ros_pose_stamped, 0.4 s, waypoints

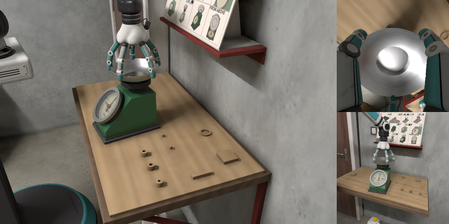R 452 -346 232, 0 1 -100, -36 -93 -1, 157, tips 0 -87 147, 83 -28 147, 52 70 147, -50 69 147, -81 -26 147. Base. Camera 55 -1219 604, 45 74 -50, 85 -52 -1
pose: {position: {x: 0.4524, y: -0.3455, z: 0.2321}, orientation: {x: -0.983, y: 0.185, z: 0.000, w: 0.005}}
gripper: {position: 0.1566}
thumb: {thumb_x: 0.0000, thumb_y: -0.0865, thumb_z: 0.1469}
index: {index_x: 0.0827, index_y: -0.0278, index_z: 0.1467}
middle: {middle_x: 0.0520, middle_y: 0.0698, middle_z: 0.1469}
ring: {ring_x: -0.0499, ring_y: 0.0692, ring_z: 0.1471}
little: {little_x: -0.0807, little_y: -0.0263, little_z: 0.1469}
base: {forward: 0.0000, left: 0.0000, turn_left: 0.000}

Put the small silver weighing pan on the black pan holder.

pose: {position: {x: 0.4523, y: -0.3458, z: 0.2327}, orientation: {x: -0.983, y: 0.185, z: -0.001, w: 0.005}}
gripper: {position: 0.1578}
thumb: {thumb_x: 0.0000, thumb_y: -0.0890, thumb_z: 0.1467}
index: {index_x: 0.0855, index_y: -0.0282, index_z: 0.1466}
middle: {middle_x: 0.0539, middle_y: 0.0712, middle_z: 0.1468}
ring: {ring_x: -0.0508, ring_y: 0.0714, ring_z: 0.1471}
little: {little_x: -0.0831, little_y: -0.0267, little_z: 0.1470}
base: {forward: 0.0000, left: 0.0001, turn_left: 0.000}
